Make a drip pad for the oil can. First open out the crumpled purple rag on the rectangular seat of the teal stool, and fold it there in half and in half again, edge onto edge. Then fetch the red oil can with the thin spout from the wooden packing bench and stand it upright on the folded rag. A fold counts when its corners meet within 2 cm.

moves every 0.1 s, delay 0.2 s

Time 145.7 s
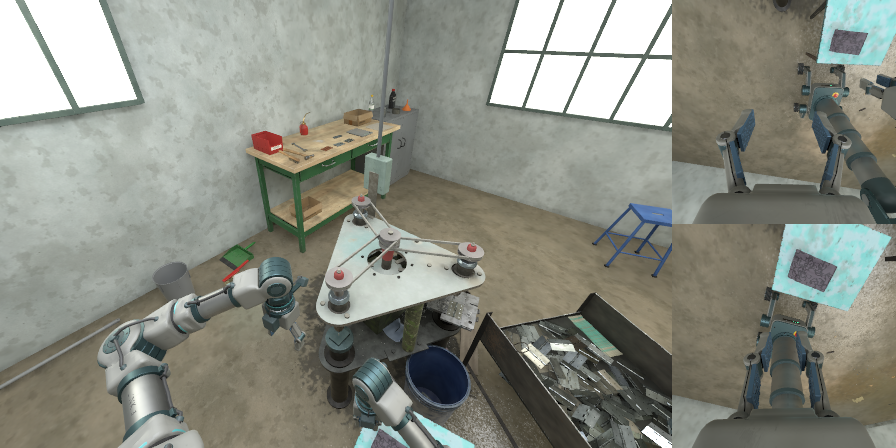C535 R518709324500600501597500477032e567683267 L466661354499600500586501449073e396634330 E530535

B493553500
B492558500
B491562500
B490565500
B490567500
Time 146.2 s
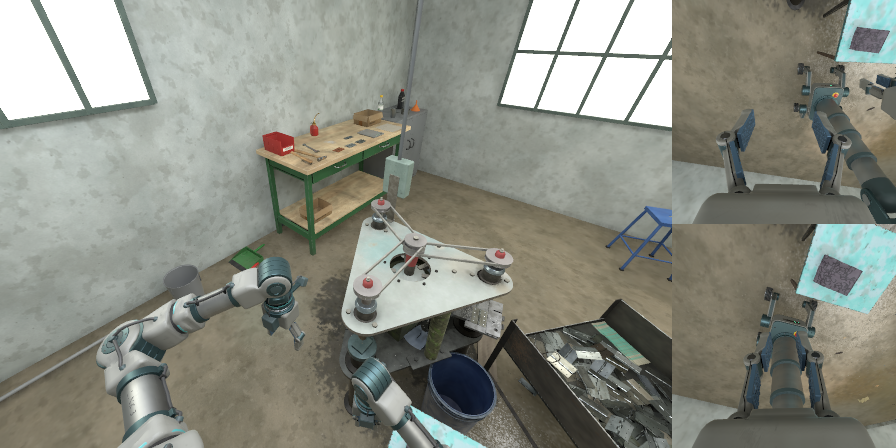C535 R518709323500600500597500477032e570683266 L467662354499600500586500449073e398634328 E530535

B490569500
B490570500
B490569500
B490567500
B491564500
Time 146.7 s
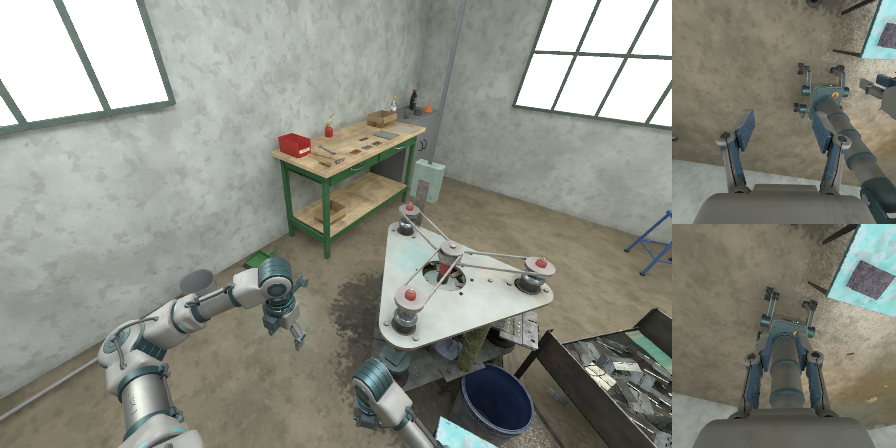C535 R519709323500600500597500477032e572683265 L467662353500600500586500449073e400634328 E530535

B492560500
B492555500
B493550500
B494543500
B495536500
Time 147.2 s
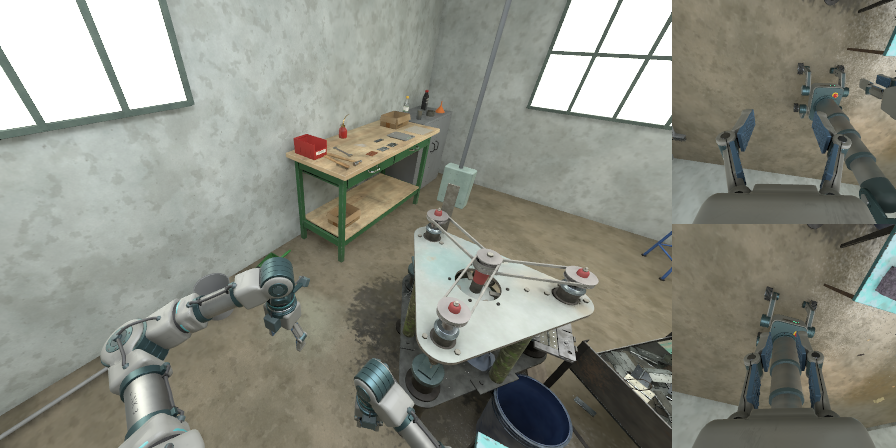C535 R521709322501600500597500477032e573683263 L469662352500600499586500449073e402634327 E530535

B496529500
B497521500
B498512500
hold
B502502499
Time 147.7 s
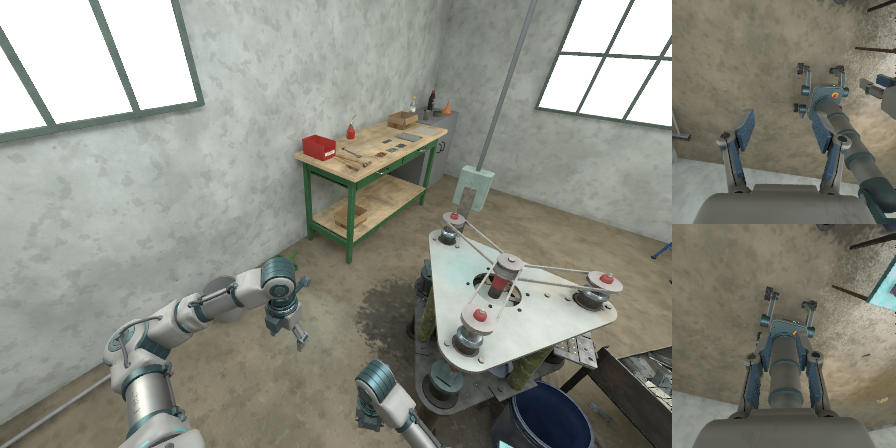C535 R522709321501600500597499477032e574683263 L470662352500600499586500449073e402634328 E530535

B506505499
B509509499
B512513499
B516517498
B520520497
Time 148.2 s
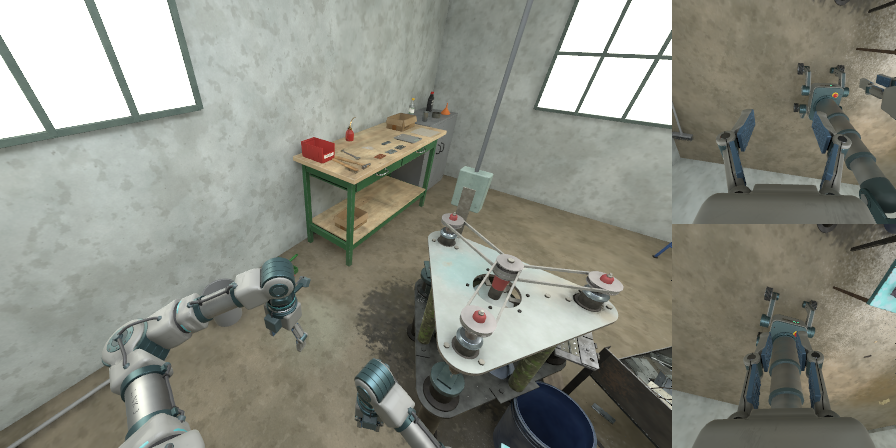C535 R519709323500600501597500477032e568683266 L468661353499600500586501449073e397634330 E530535

B523523497
B525525497
B528527496
B532530496
B535534496
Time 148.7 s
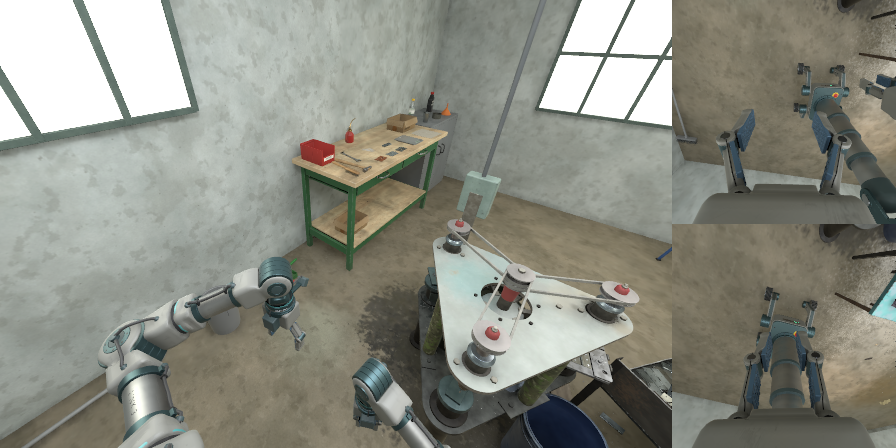C535 R519709323500600500597500477032e569683264 L467662354500600499586500449073e397634327 E530535

B537537496
B539539495
B541541495
B544543495
B546545494
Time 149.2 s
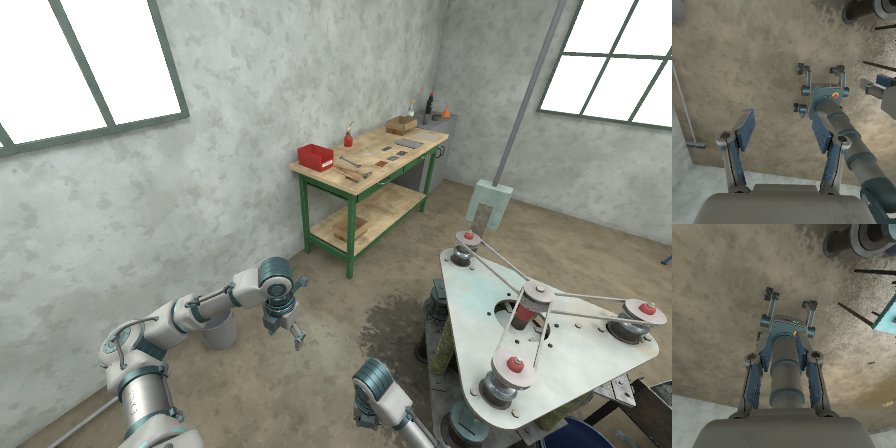C535 R519709323500600500597500477032e569683264 L467662354499600500586500449073e397634326 E530535

B548547494
B549548494
B550550494
B551551494
B552551493
